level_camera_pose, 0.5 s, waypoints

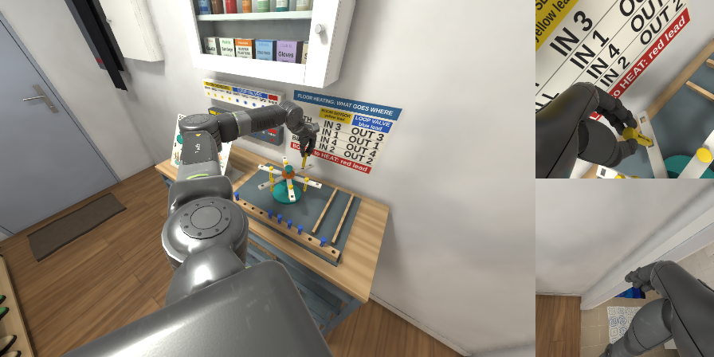R 573 29 -12, -1 100 0, 90 1 43, 96, tips 15 -12 123, 21 106 124, 4 106 125, -13 107 122, -28 104 102. L 165 421 659, 0 100 -2, -77 -1 -64, 10, tips 14 -33 125, 24 -58 126, 6 -58 125, -10 -42 56, -22 -42 51. Base. Head 65 40. Camera 638, 0 65 76, 100 0 0
R643507247499600500590501543096t500500500i500500500m500500500r500500500l500500500 L541605415500600498423499436010t500500500i500500500m500500500r500500500l500500500 B500500500 E500500

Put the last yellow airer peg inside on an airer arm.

L541607416500600500424500434000t502488497i498508497m500504498r500499500
